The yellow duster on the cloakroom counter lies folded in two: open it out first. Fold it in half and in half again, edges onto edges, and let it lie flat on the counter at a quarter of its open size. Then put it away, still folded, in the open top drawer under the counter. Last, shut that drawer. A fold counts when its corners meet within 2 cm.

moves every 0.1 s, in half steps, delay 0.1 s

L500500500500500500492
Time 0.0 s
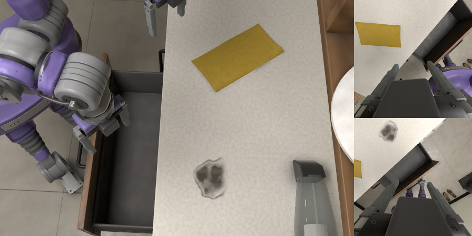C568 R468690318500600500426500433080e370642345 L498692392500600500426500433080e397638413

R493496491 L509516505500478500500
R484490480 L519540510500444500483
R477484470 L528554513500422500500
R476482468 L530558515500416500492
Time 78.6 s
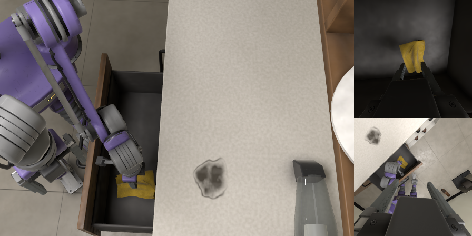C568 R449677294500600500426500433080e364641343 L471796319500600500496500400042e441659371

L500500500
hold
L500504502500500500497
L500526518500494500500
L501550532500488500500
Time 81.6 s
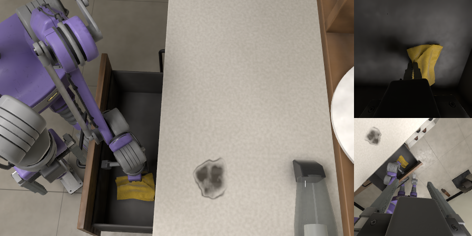C568 R449677294500600500426500433080e364641343 L472813324500600500509500400003e448670362

L498440498494508501500
L496426498492510501500
L496428496492510501500
L497430486488508501500
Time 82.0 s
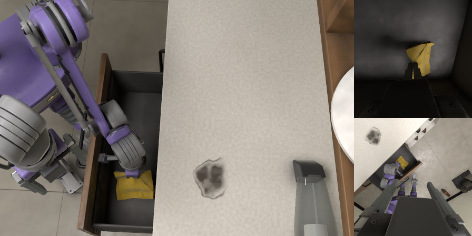C568 R449677294500600500426500433080e364641343 L472800323500600496503496400003e444662369

L499432476484508500500
L498436466482508500500
L497446456480508500500
L498472444478504500500
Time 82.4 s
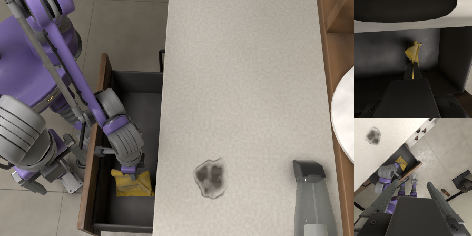C568 R449677294500600500426500433080e364641343 L471786317499599484497484401003e438652379

L498498442478502500500
L500518484
L502530534498500500500
L502538560504500500500
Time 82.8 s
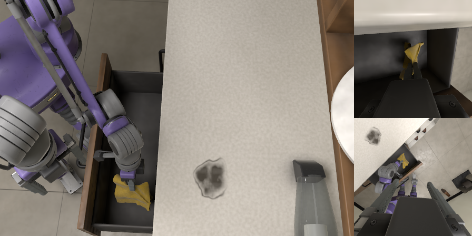C568 R449677293500600500426500433080e364641343 L471786311498596473495473404003e437652379

L503542564508500499500
L502548558514500499500
L501552550518500500500
L503552544518500500500
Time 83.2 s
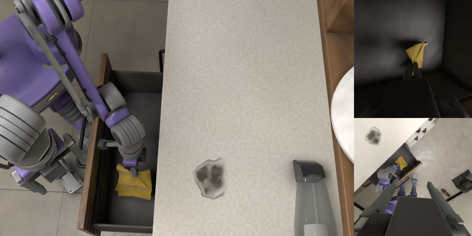C568 R449677294500600500426500433080e364641343 L471796324499598480495480402003e442655377

L503550542518500500500
L502548534516500498500
L501546528514500499500
L500542522512500501500
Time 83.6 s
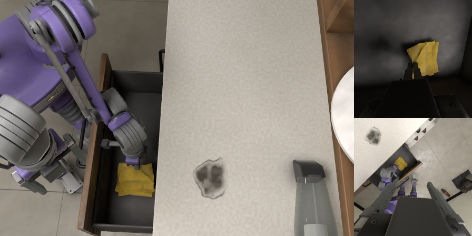C568 R449677294500600500426500433080e364641343 L472807332500600492495492400003e447663370

L502538518510500501500
L502534516508500499500
L500530514508500499513
L500518514
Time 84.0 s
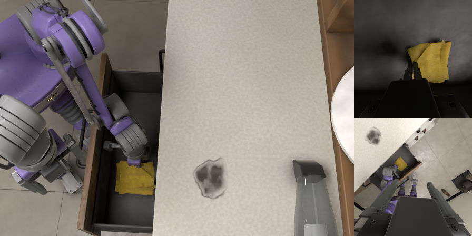C568 R449677294500600500426500433080e364641343 L472815336500600499496499400003e451670365

L501506514502500500527
L501498514
L501498514
hold
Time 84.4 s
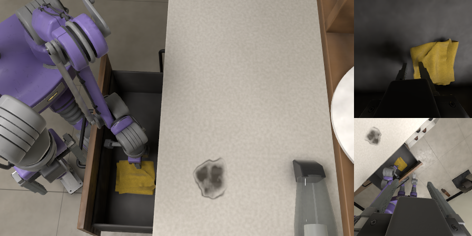C568 R449677294500600500426500433080e364641343 L472816339500600500495500400030e452672365

L500494502500500500504
L500472500
L500446496500500500505
L498436484
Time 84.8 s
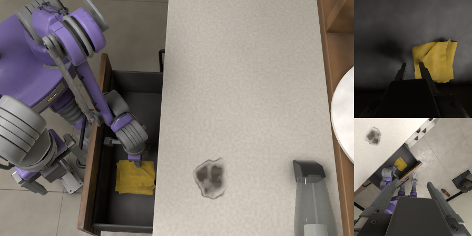C568 R449677294500600500426500433080e364641343 L472812340500600500495500400039e451669366

L497438470500500500505
L498442460
L497444458500500500506
L498448460
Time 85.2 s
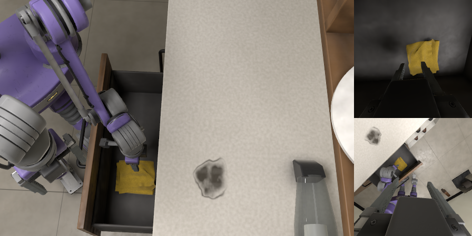C568 R449677294500600500426500433080e364641343 L472799333500600501496501400050e444659373

L498454464
L499470474
L501486488
L502496496
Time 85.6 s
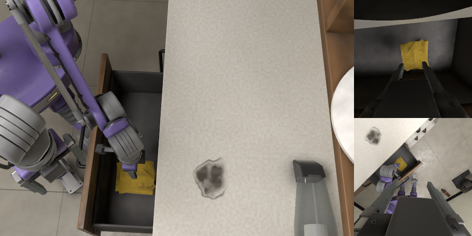C568 R449677294500600500426500433080e364641343 L472790326500600501495501400050e439654377

hold
hold
hold
L500504498502466498495
L499508494504430498491
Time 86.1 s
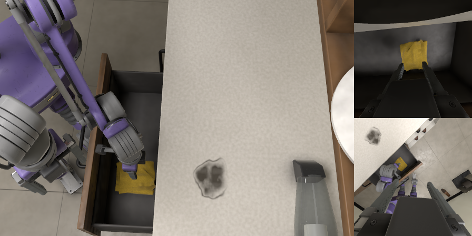C568 R449677294500600500426500433080e364641343 L472790326500600501498501400050e439654377

L497510492506416497500
L497512492506416497493
L493520493506418495500
L489530493506416495496
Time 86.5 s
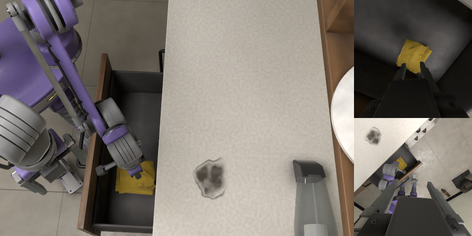C568 R449677294500600500426500433080e364641343 L471793325501600505556504417038e439656374

L483538494504416496500
L479544494503418494496
L479544496503420494500
L481538496503428494500
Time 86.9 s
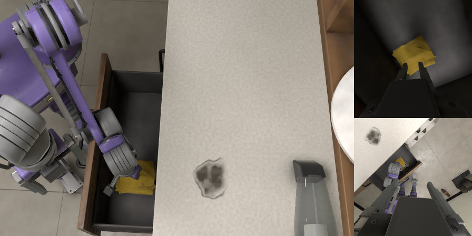C568 R449677294500600500426500433080e364641343 L467801323501600508594502465030e441661367

L488526497502452496500
L494512499500478498500
L498504500500492500500
hold
